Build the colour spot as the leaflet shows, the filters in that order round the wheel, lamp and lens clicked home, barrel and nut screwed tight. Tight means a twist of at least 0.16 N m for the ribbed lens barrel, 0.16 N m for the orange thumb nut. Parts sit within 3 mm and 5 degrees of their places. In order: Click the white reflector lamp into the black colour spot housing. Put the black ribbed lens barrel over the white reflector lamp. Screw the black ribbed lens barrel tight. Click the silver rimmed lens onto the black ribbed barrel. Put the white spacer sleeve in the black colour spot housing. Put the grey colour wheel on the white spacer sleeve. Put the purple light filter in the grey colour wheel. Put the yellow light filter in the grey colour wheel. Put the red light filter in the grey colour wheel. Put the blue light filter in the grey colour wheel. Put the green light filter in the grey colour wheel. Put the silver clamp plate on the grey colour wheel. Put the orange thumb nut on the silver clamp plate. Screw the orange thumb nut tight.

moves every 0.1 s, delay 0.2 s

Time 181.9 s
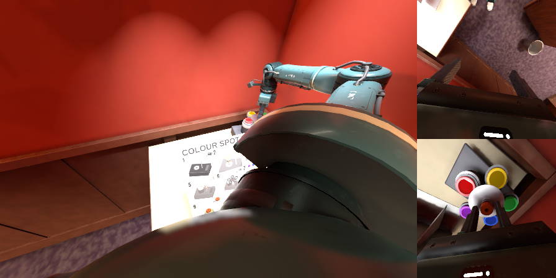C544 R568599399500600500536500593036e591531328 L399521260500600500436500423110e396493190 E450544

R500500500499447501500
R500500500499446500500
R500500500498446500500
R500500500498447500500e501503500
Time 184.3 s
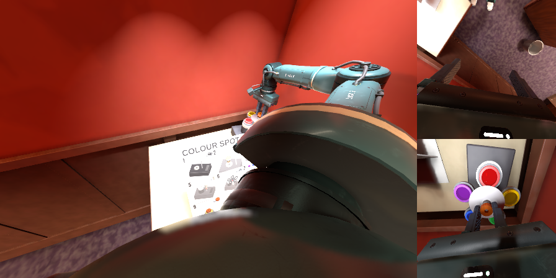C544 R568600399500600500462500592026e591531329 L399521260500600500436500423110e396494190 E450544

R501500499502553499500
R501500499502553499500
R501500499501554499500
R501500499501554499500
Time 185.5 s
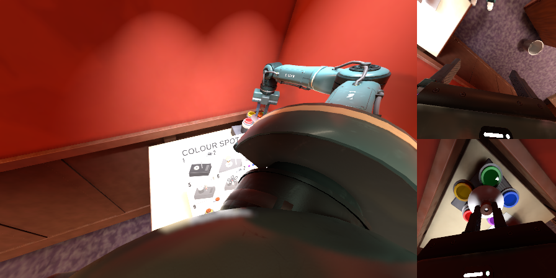C544 R568600399499600500589501454024e591531328 L399521260500600500436500423110e396493190 E450544

R501500500501553498500
R501500500501553498500
R501500499501554499500
R501500499501553499500
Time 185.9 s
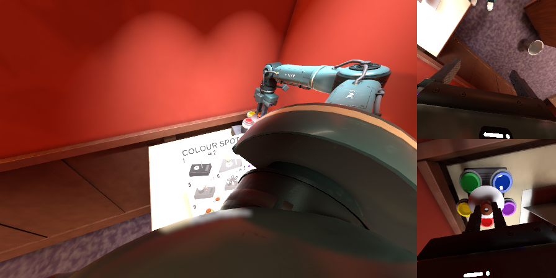C544 R568600399499600500528500404024e590531329 L399521260500600500436500423110e396494190 E450544

R501500499501553499500e501502500
R501500499502553499500
R501500499502550499500
R501500499501531499500
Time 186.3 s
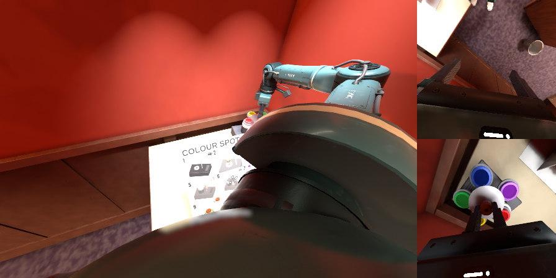C544 R568600399499600500449499414024e590531329 L399521260500600500436500423110e396493190 E450544

R501500498500511499500
hold
hold
R500500500500500500500
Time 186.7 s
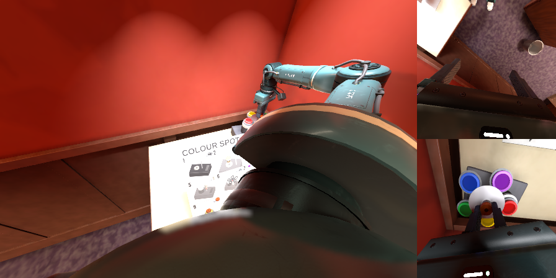C544 R568600399499600500421499439024e590530328 L399521260500600500436500423110e396493190 E450544

hold
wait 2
R500500499500500500514
R500500499500500500512
hold
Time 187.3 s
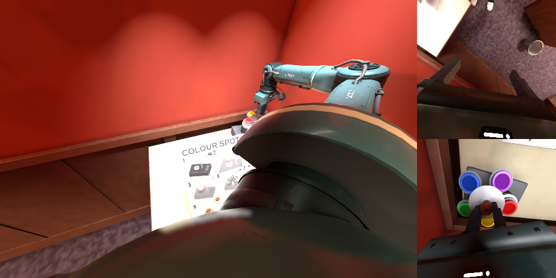C544 R568600399499600500421499439024e590531329 L399521260500600500436500423110e396493190 E450544

hold
R500500501500498500500
R500500500500481499500
R500500499499460500500
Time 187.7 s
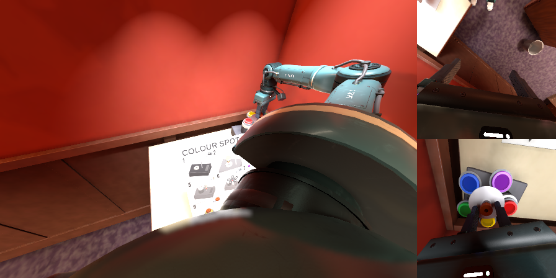C544 R568600399499600500421499439036e590530329 L399521260500600500436500423110e396493190 E450544

R500500499499449500500
R500500500499447500500
R500500500498447500500
R500500500498447501500
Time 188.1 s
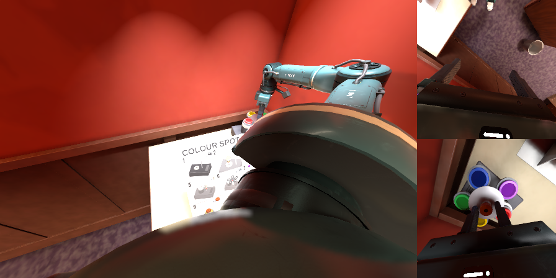C544 R568600399500600500460500408036e590530329 L399521260500600500436500423110e396493190 E450544

R500500500499447501500
R500500501499447500500e501502499
R500500501499446500500
R500500500498446501500
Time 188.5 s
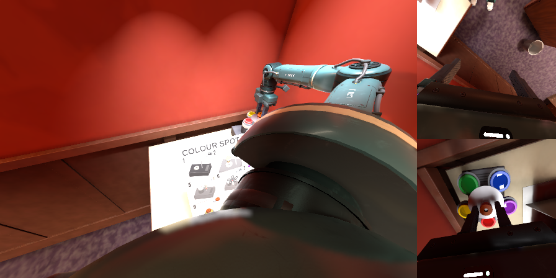C544 R568600399500600500539500408036e590530329 L399521260500600500436500423110e396493190 E450544

R500500500498447500500
R499500500499447500500
R500501500499447501500
R501500500499447501500e502502499
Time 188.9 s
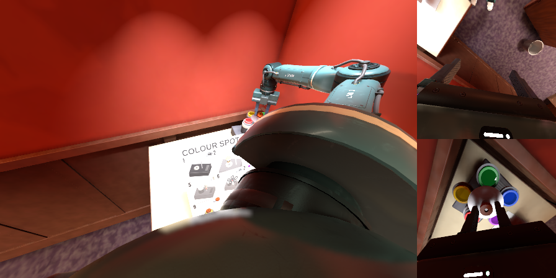C544 R568600399500600500594500465036e590530329 L399521260500600500436500423110e396494190 E450544

R500500500499447501500
R499500500498447500500
R500500500498446500500
R500500500499446501500
